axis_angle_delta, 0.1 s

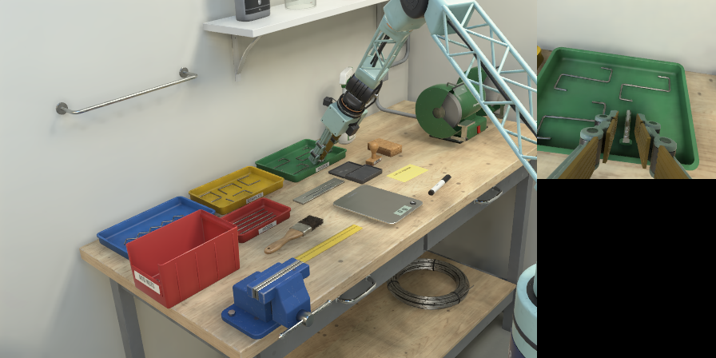R 512 -965 35, 43 -38 -82, -67 -74 0, 31. Base. Camera 550 1041 873, 6 -91 -42, -100 -4 -7

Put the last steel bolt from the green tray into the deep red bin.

position: 0.1 -0.2 0.0; rotation: -0.86 -0.42 -0.27 0.4
base: 0.0 0.0 0.0
